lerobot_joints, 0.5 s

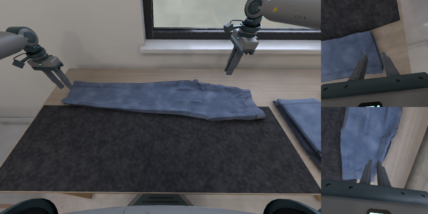R joints 108 45 -108 88 -77 85 -49, 663 -324 164, 0 0 -100, 100 0 0, 16. L joints 91 58 -97 72 98 -83 4, 663 514 61, -1 -9 -100, 17 98 -9, 46. Torso joints 639. Base. Head 0 52. Camera 131 1 557, 62 0 -79, 0 -100 0
{"right_j1.pos": 108.2, "right_j2.pos": 44.9, "right_j3.pos": -108.4, "right_j4.pos": 88.1, "right_j5.pos": -77.1, "right_j6.pos": 85.2, "right_j7.pos": -49.2, "right_grip.pos": 12, "left_j1.pos": 91.1, "left_j2.pos": 57.7, "left_j3.pos": -97.5, "left_j4.pos": 71.7, "left_j5.pos": 97.7, "left_j6.pos": -82.9, "left_j7.pos": 3.6, "left_grip.pos": 36, "t1.pos": 639.1, "forward.pos": 0.0, "left.pos": 0.0, "turn_left.pos": 0.0, "pan.pos": 0.1, "tilt.pos": 51.6}

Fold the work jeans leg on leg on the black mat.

{"right_j1.pos": 108.1, "right_j2.pos": 44.9, "right_j3.pos": -108.4, "right_j4.pos": 88.1, "right_j5.pos": -77.1, "right_j6.pos": 85.2, "right_j7.pos": -49.2, "right_grip.pos": 12, "left_j1.pos": 89.7, "left_j2.pos": 58.4, "left_j3.pos": -98.2, "left_j4.pos": 71.1, "left_j5.pos": 100.2, "left_j6.pos": -80.1, "left_j7.pos": 11.1, "left_grip.pos": 36, "t1.pos": 639.7, "forward.pos": 0.1, "left.pos": 0.0, "turn_left.pos": 0.0, "pan.pos": 0.1, "tilt.pos": 51.6}
